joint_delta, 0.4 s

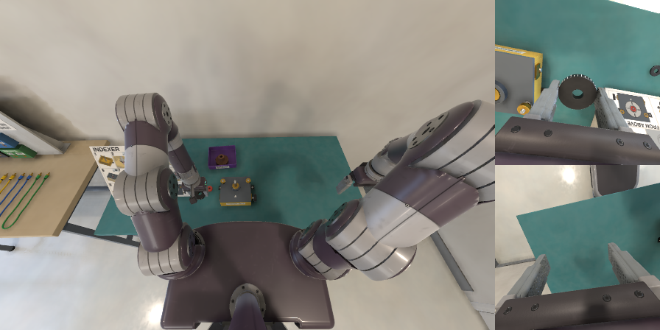R joints 45 -1 24 118 0 39 -45, 267 -393 305, 0 0 -100, 0 100 0, 94. L joints 8 36 18 127 21 -2 -27, 331 229 123, 0 1 -100, -3 100 1, 57. Torso joints 862. Base. Head 0 57. Camera 12 -1 865, 54 0 -84, 0 -100 0

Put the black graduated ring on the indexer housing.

R501501500499501501498500 L432597282601507523561494 B500500500
